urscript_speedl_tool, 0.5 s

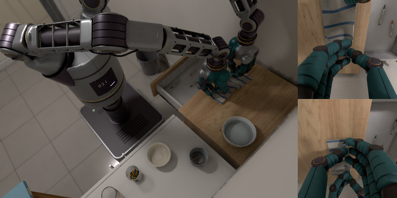R 207 1018 616, 8 99 6, -66 1 75, 0, tips 0 -13 232, 37 5 233, 0 15 237, -37 1 233. L 345 1024 734, 0 100 0, -66 0 75, 0, tips 0 12 232, 37 0 232, 0 -15 237, -37 0 231. Camera 1220, -13 86 49, 99 15 0

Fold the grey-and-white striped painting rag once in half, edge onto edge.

speedl(in_tool([-0.008, -0.079, -0.089, 0.00, 0.00, 0.00]), a=5) # right
rq_move(255) # right
set_thumb([0.000, 0.000, 0.000]) # right
set_index([0.000, 0.000, 0.000]) # right
set_middle([0.000, 0.000, 0.000]) # right
set_ring([0.000, 0.000, 0.000]) # right
speedl(in_tool([-0.001, -0.079, -0.079, 0.00, 0.00, 0.00]), a=5) # left
rq_move(255) # left
set_thumb([0.000, 0.000, 0.000]) # left
set_index([0.000, 0.000, 0.000]) # left
set_middle([0.000, 0.000, 0.000]) # left
set_ring([0.000, 0.000, 0.000]) # left
